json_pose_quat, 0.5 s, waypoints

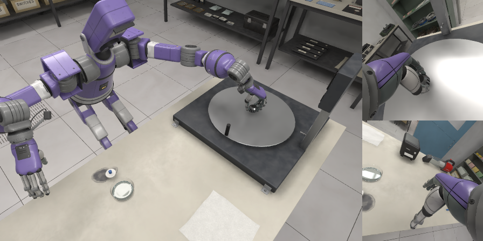R 469 -470 150, 0 0 -100, 91 -42 0, 96, tips 15 -12 123, 21 106 124, 4 106 125, -13 107 122. L 743 351 85, 0 0 -100, -71 -71 0, 29, tips 16 -25 124, 21 -69 125, 4 -70 125, -12 -64 122. Camera 1046 -463 830, -47 51 -72, 72 69 2
{"right": {"position": [0.469, -0.470, 0.150], "rotation": [0.000, 0.843, 0.538, -0.002], "gripper": 0.096, "thumb": [0.015, -0.012, 0.123], "index": [0.021, 0.106, 0.124], "middle": [0.004, 0.106, 0.125], "ring": [-0.013, 0.107, 0.122]}, "left": {"position": [0.743, 0.351, 0.085], "rotation": [0.001, 0.924, -0.382, -0.002], "gripper": 0.029, "thumb": [0.016, -0.025, 0.124], "index": [0.021, -0.069, 0.125], "middle": [0.004, -0.070, 0.125], "ring": [-0.012, -0.064, 0.122]}}

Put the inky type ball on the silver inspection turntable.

{"right": {"position": [0.468, -0.470, 0.151]}, "left": {"position": [0.743, 0.350, 0.077], "rotation": [-0.001, 0.924, -0.383, 0.000], "gripper": 0.015, "thumb": [0.016, -0.030, 0.124], "index": [0.021, -0.065, 0.125], "middle": [0.004, -0.067, 0.124]}}
